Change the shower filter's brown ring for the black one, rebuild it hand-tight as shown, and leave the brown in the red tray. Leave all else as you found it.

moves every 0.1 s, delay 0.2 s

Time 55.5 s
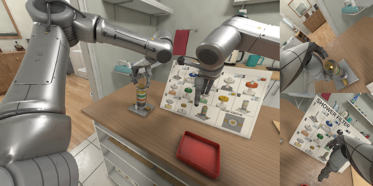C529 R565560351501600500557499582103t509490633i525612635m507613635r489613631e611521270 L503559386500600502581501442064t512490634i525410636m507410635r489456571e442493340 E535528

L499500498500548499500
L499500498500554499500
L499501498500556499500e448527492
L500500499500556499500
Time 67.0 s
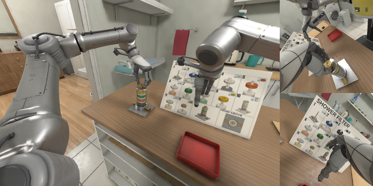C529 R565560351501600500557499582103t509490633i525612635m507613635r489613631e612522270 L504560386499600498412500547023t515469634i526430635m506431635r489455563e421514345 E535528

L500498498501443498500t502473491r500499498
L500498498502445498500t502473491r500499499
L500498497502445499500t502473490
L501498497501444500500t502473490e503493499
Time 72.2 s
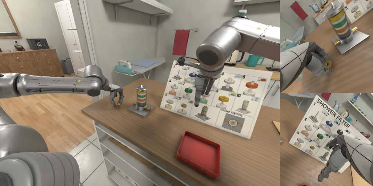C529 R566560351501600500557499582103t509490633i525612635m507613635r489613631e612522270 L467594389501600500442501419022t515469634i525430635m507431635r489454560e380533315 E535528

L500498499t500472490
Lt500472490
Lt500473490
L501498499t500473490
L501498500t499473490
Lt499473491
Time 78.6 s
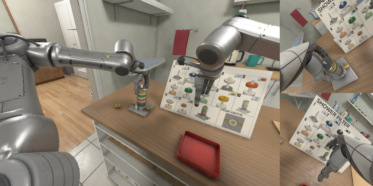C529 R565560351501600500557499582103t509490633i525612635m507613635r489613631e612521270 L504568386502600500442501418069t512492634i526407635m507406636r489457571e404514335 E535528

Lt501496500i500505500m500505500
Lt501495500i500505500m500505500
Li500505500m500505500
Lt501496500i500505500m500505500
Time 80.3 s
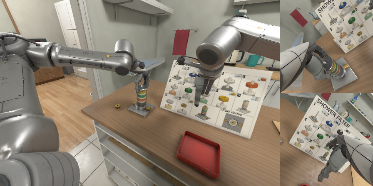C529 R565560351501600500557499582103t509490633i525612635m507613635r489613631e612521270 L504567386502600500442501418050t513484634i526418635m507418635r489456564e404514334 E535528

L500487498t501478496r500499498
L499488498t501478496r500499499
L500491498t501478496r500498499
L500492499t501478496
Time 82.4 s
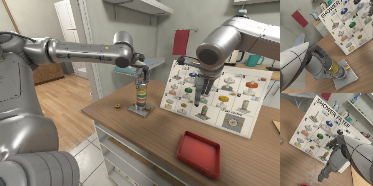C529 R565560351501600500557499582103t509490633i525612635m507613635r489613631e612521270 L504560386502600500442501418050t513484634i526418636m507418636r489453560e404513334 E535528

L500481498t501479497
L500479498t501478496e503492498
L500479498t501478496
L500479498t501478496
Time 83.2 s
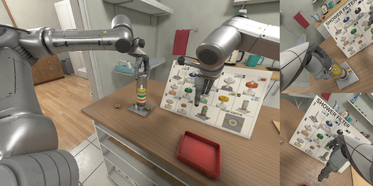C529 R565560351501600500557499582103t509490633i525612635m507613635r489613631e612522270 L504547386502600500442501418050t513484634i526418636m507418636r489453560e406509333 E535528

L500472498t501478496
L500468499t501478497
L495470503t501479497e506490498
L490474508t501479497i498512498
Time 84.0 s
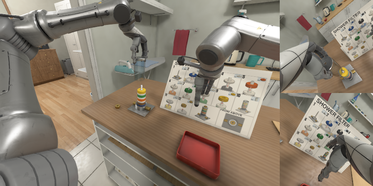C529 R565560351501600500557499582103t509490633i525612635m507613635r489613631e612522270 L500528389502600500442501418050t513484634i526418636m506418636r489453560e408505331 E535528

L476499521t501479496
L477502519t501479496
L478508518t501479497
L479515516t501479497
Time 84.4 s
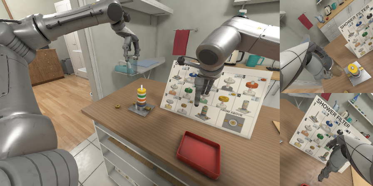C529 R565560351501600500557499582103t509490633i525612635m507613635r489613631e612522270 L490528399502600500442501418050t513484634i526418636m506418636r489453560e405508331 E535528

L480521514t501479497
L481525511t501478496m501510498e490509497
L484527509t501478496
L488528506t500478496
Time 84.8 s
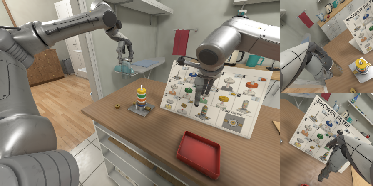C529 R565560351501600500557499582103t509490633i525612635m507613635r489613631e612522270 L481534406502600500442501418050t513484634i526418636m506418636r489453560e402512331 E535528

L494530503t500478496
L498531500t500479496
L500532499t500479496
L500531499t500479496
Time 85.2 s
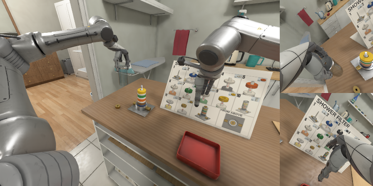C529 R565560351501600500557499582103t509490633i525612635m507613635r489613631e612522270 L476545409502600500442501418050t513484634i526418636m507418636r489453560e398516329 E535528

L500531499t500479496
L502531498t500479496m499510497
L502529497t500479496
L502525496t500479497
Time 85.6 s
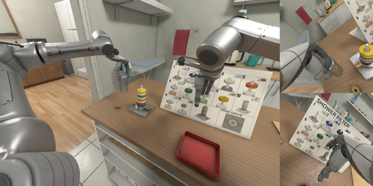C529 R565560351501600500557499582103t509490633i525612635m507613635r489613631e612522270 L476558410501600500442501418050t513484634i526418636m507418636r489453560e395520329 E535528

L500519497t500478497
L499514498t500478497i499511498
L500507498t500478496
Lt500478496
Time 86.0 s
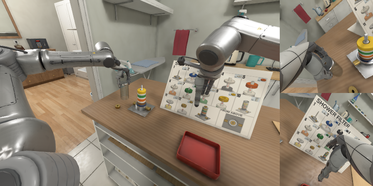C529 R565560351501600500557499582103t509490633i525612635m507613635r489613631e612522270 L476571409501600500442501418050t513484634i526418636m507418636r489453560e394522329 E535528

Lt500478496
L500498499t500478496
Lt500478496
Lt500478496
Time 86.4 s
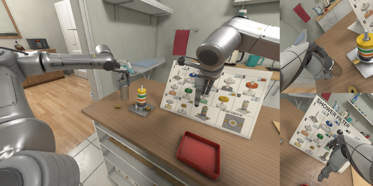C529 R565560351501600500557499582103t509490633i525612635m507613635r489613631e612522270 L476574409502600500442501418050t513484634i526418636m507418636r489453560e394522329 E535528

Lt500478496
L500499498t500478496m500509498
L500500498t500478496
L500502499t500478496
L500502499t500478496
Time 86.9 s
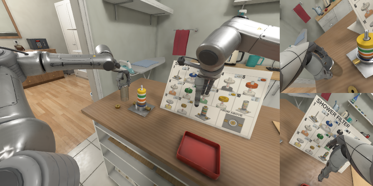C529 R565560351501600500557499582103t509490633i525612635m507613635r489613631e612522270 L476574409502600500442501418050t513484634i526418636m507418636r489453560e394522329 E535528

L501501499t500478496
L501500498t500478496
Lt500478496
Lt500478496
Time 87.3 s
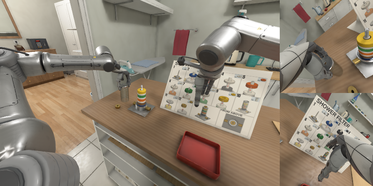C529 R565560351501600500557499582103t509490633i525612635m507613635r489613631e612522270 L476575410502600500442501418050t513484634i526418636m507418636r489453560e394522329 E535528

Lt500478496
Lt500478496
Lt500489499i499506499m500505499
Lt500501500i500501500m500501500
Li500499500m500499500
hold
Lt500499500i500498500m500499500
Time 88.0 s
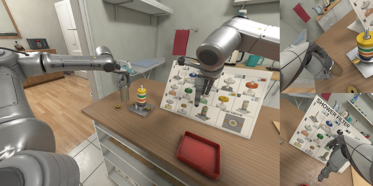C529 R565560351501600500557499582103t509490633i525612635m507613635r489613631e612522270 L476575410502600500442501418051t513485634i526417636m507418636r489453560e394523329 E535528

Lt500501500m500499500
Lt499504500i500495500m500494500
L500499499t499507500i500492500m500491500r500502505
Lt499508500i500489500m500489500
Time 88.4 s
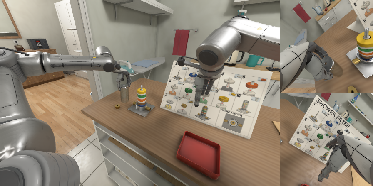C529 R565560351501600500557499582103t509490633i525612635m507613635r489613631e612522270 L476575410502600500442501418055t512487634i526416636m507416636r489453560e394523329 E535528

Lt499507500i500491500m500491500r500501506
Lt500503500r500501506
Lm500498499r500501505
Lr500502504
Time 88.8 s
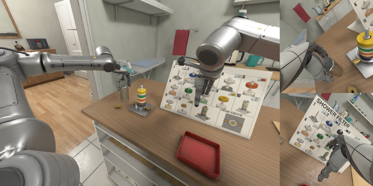C529 R565560351501600500557499582103t509490633i525612635m507613635r489613631e612522270 L476575410502600500442501418074t511495634i526405636m507405636r489455565e394523329 E535528

Lr500501502
hold
hold
L500491498t500498500i500502500m500503500
L501483498t500499500i499500500m500502500
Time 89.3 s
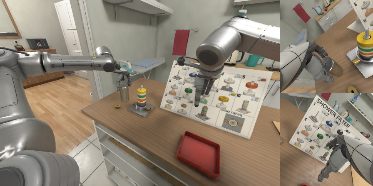C529 R565560351501600500557499582103t509490633i525612635m507613635r489613631e612522270 L476575410502600500442501418077t511496634i526403636m507403635r489457571e394523329 E535528

L501472499t500492500i499503500m500505500r500500498
L502466497499501499500t500499500i500501500m500501500r500500501e506490501
L511465490498500496500t500497500i500501500m500502500r500500501
L521469481496500494500t500502499m500499500
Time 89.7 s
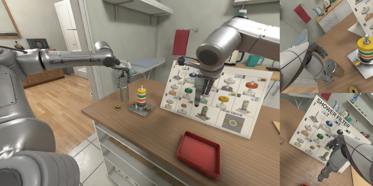C529 R565560351501600500557499582103t509490633i525612635m507613635r489613631e612522270 L476568410502600500442501418070t512492634i525404636m507406635r489457570e394522329 E535528

L528475475494500493500m500499500
L532480473494500492500t500501500i500501500
L534487472494500492500
L534492471494500492500
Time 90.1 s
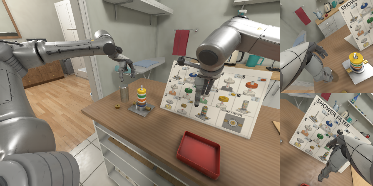C529 R565560351501600500557499582103t509490633i525612635m507613635r489613631e612522270 L484557404509599495442501418071t512492634i525405636m507406635r489457572e396518329 E535528

L533497470495500492500
L531500471495500493500
L521509480
L511518489498501497500
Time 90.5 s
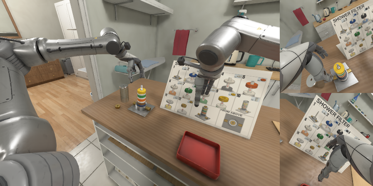C529 R565560351501600500557499582103t509490633i525612635m507613635r489613631e612522270 L499554391521597487443502418071t511493634i525406636m507406635r489457572e398517330 E535528

L504524496e500502501
L502525498500500499500
L501525498
L500526497
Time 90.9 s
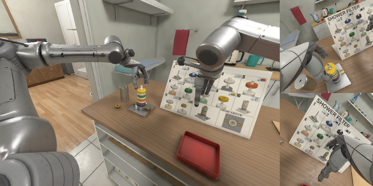C529 R565560351501600500557499582103t509490633i525612635m507613635r489613631e612522270 L504560387524596484442501419071t512493634i525406636m507406635r489457572e398517331 E535528

L500524497
L500524497
L499523498
L500521499
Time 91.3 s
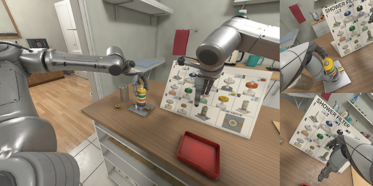C529 R565560351501600500557499582103t509490633i525612635m507613635r489613631e612522270 L504572386524596484442501418071t512493634i525406636m507406635r489457572e398519331 E535528

L500515499
L500510500
L499505499
hold
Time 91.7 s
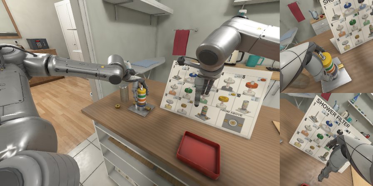C529 R565560351501600500557499582103t509490633i525612635m507613635r489613631e612522270 L504580386524596484442501418071t512493634i525406636m507406635r489457572e398521332 E535528

L500499499
hold
Lt500499500m500502500
L499500498t501496500i500504500m500505500
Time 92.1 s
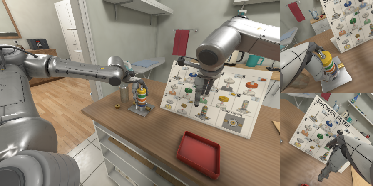C529 R565560351501600500557499582103t509490633i525612635m507613635r489613631e612522270 L504581387524596484442501418071t512493634i525406636m507406635r489457572e398521333 E535528

L499500497
L499500497t501496500m500505500
Lt501496500i500504500m500505500
Lt501496500i500504500m500505500
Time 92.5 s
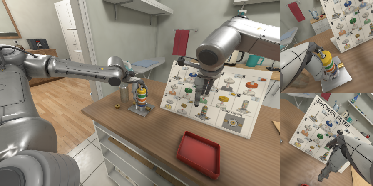C529 R565560351501600500557499582103t509490633i525612635m507613635r489613631e612522270 L504582386524596484442501418063t512489634i525409636m507410635r489457572e398521332 E535528

Lt501496500i500504500m500505500
Lt501496500i500505500m500505500
Lt501496500i500505500m500505500
Lt501496500i500505500m500505500
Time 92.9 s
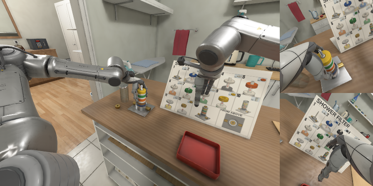C529 R565560351501600500557499582103t509490633i525612635m507613635r489613631e612522270 L504582386524596484442501418054t513485634i525413636m507416635r489457572e398521332 E535528

Lt501496500i500506500m500505500
Lt501496500i500506500m500505500
Lt501496500i500506500m500499500
Lt500499500i500502500m500501500
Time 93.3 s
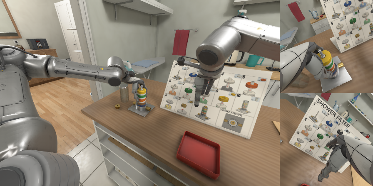C529 R565560351501600500557499582103t509490633i525612635m507613635r489613631e612522270 L504582386524596484442501418044t513481634i525420636m507421635r489457572e398521332 E535528

Lt500492499i500504499m500504499r500500498
Lt501484497i499508498m500509498r500500497
Lt502479496i499511497m500510497r500500497
Lt501480496r500500497
L500496498t502479496i499512498m499511497r500500497
L500494498t501479496r500500497
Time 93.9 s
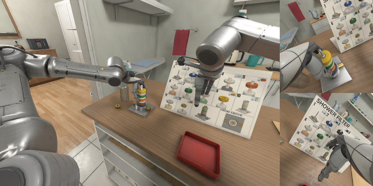C529 R565560351501600500557499582103t509490633i525612635m507613635r489613631e612522270 L504582386524596484442501418040t514479634i526422636m507422635r489457569e398521332 E535528

L501490498t501479496r500500497
L501487498t501479495r500499497
L501484498t501479495r500499497
L500483497t501479495m500510497r500499497
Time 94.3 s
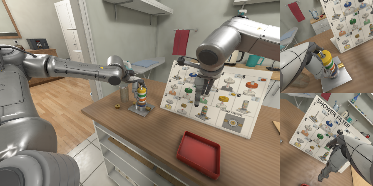C529 R565560351501600500557499582103t509490633i525612635m507613635r489613631e612522270 L504580386524596484442501418039t514478634i526422636m506423635r489457565e398521332 E535528

L500483498t501480495i498512497
L500484498t501480496r500499498
L501484498t501480496
L501484498t501480495r500498499
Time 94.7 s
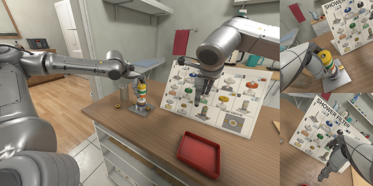C529 R565560351501600500557499582103t509490633i525612635m507613635r489613631e612522270 L504574386525596484442502418039t514478634i526422636m506423636r489455562e397520331 E535528

L500483498t501479495
L500483498t501479495e504493500
L500485498t501479495
L501486498t501480495
